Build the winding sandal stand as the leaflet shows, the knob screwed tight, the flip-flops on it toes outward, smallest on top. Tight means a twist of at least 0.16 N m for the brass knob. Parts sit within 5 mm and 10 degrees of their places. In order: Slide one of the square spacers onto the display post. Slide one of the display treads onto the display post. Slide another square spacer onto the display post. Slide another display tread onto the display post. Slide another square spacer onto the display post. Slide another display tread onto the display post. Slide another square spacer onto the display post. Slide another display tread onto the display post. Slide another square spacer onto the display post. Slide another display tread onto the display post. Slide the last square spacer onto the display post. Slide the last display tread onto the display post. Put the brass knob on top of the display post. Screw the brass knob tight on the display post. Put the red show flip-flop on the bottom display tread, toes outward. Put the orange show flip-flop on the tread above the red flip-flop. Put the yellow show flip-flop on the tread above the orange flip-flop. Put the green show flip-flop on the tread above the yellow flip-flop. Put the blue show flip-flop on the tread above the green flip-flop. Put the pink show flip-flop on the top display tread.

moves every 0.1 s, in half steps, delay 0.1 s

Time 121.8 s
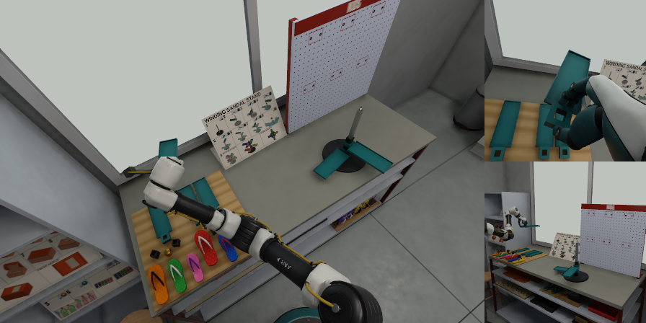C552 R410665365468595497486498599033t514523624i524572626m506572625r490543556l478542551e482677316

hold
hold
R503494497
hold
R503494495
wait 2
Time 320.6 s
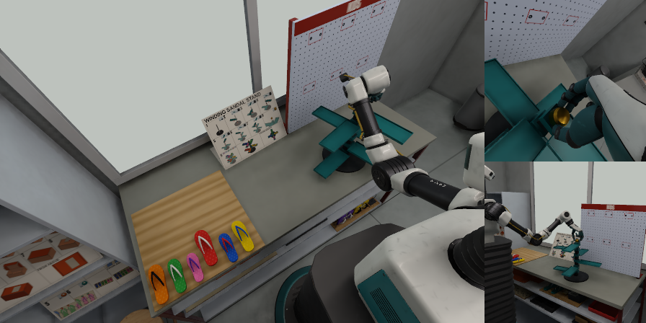C552 R603672444500600500551500586028t515524624i524568625m506566626r490540566l479540559e598665355

R497498497500546500500t501514497i499496499m500495498r500501498l500500498
R497498497500576500500t502520495i499493498m499492497r500500497
R498496498500596500500t503516496i499494498l501500497
R498496498500600498500t506517496i499493498m499492497r500500497
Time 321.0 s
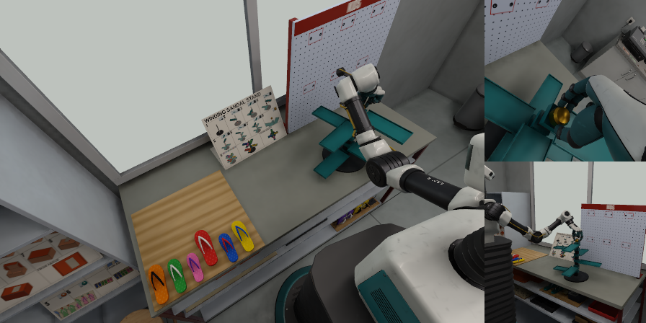C552 R603672444499600500585501552024t510527624i524566625m506566625r490540564l479540557e591658359

R500496498500588498500t509519495i498492498m500490496r500500497l501501498
R499496496500562498500t512520495m500489496r500500497l500500498
R501494494500532500500t514520495r500500497l500500498
Rt515520495l500500498
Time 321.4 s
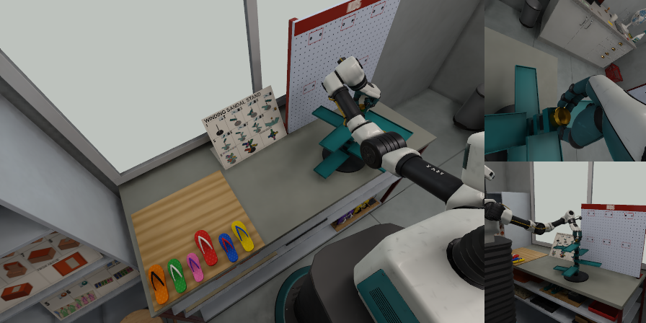C552 R603672445500600499599500510024t507527623i524565625m507567625r490540561l479540555e587646364

Rt517520494r500501497l500501498
R499496496
hold
Rt518521494i498491497r500501498l500501498
hold
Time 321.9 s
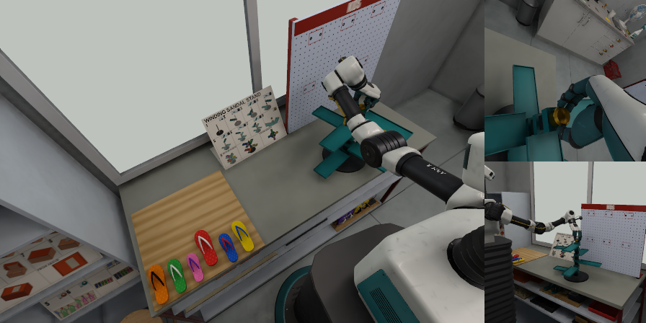C552 R603672444499600500600501509024t508527623i525566625m507566625r490541558l478541552e587646365

hold
R498496500i497491497r500502499
hold
hold
Rt513516496i498493498m499491497
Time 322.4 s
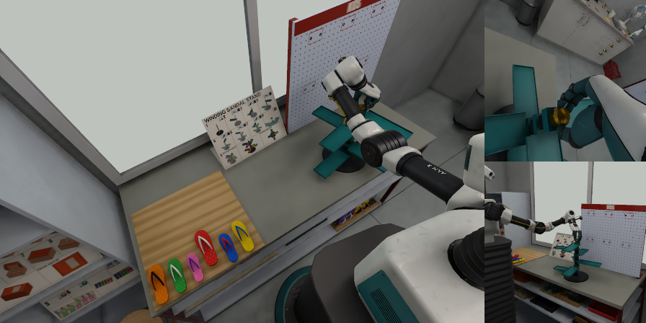C552 R603672444499600499600501509024t508527623i525566625m507566625r490543556l478542551e587645365

Rt505505499i499498499m500497499
Rt500499500i500501500m500501500r500499500
Rt501497500i500503500m500503500
Rt502495500i500505500m500505500
Rt506491501i500511501m500510500r500500503l500499504
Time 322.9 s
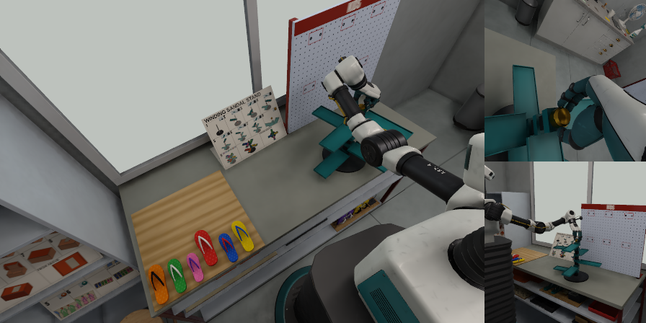C552 R603672445499600500600501508031t507523623i525569625m506570625r490542556l478542551e587645365

Rt507492501i499507501m500507500r500499504l500499503
Rt505496501r500498507l501498505
Rt503500500r500500504l500499502
Rr500500504l500500502
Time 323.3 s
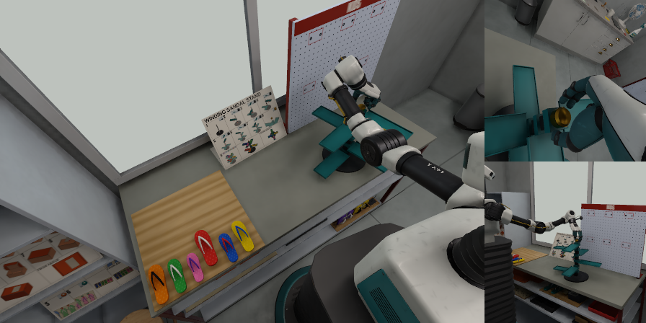C552 R603672445499600500600501508045t514516624i524576626m506576625r490540561l478540555e587645365

Rl500500502
hold
Rr500500502
Rl500500502
hold
Rr500499501
Rl501499501
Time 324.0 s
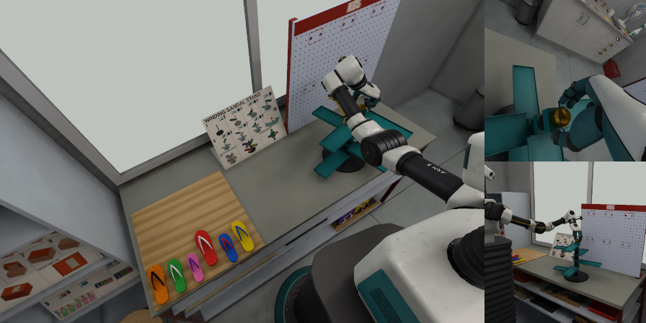C552 R603672445499600500600501508044t515517624i524576626m506576625r490541566l478540559e587645365

R499486496t500498500i500503500m500502500
R499466496
R503454503502494500500m500502500
R509454514502486500500
R515462519500482500500
